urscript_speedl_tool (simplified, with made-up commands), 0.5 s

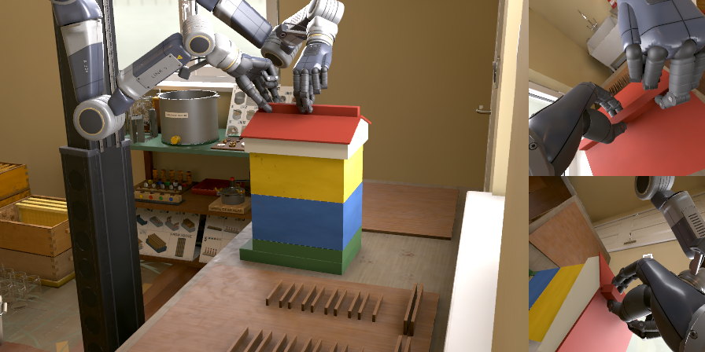R 7 246 1408, 55 83 -12, 40 -13 91, 14, tips 15 31 124, 24 59 125, 6 61 125, -10 42 56, -21 41 51. L 91 244 1374, 5 100 -7, 40 5 92, 12, tips 16 -34 124, 23 -61 125, 6 -61 125, -10 -43 56, -22 -42 51. Base. Camera 605, -1 28 96, 100 2 0

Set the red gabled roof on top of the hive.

right: speedl(in_tool([0.011, -0.003, 0.016, 0.00, 0.00, 0.00]), a=5)
right: rq_move(255)
right: set_thumb([0.000, 0.000, 0.000])
right: set_index([0.000, 0.000, 0.000])
right: set_middle([0.000, 0.000, 0.000])
right: set_ring([0.000, 0.000, 0.000])
right: set_little([0.000, 0.000, 0.000])
left: speedl(in_tool([0.002, 0.001, 0.020, 0.00, 0.00, 0.00]), a=5)
left: rq_move(255)
left: set_thumb([0.000, 0.000, 0.000])
left: set_index([0.000, 0.000, 0.000])
left: set_middle([0.000, 0.000, 0.000])
left: set_ring([0.000, 0.000, 0.000])
left: set_little([0.000, 0.000, 0.000])
set_base([0.000, 0.000, 0.000])
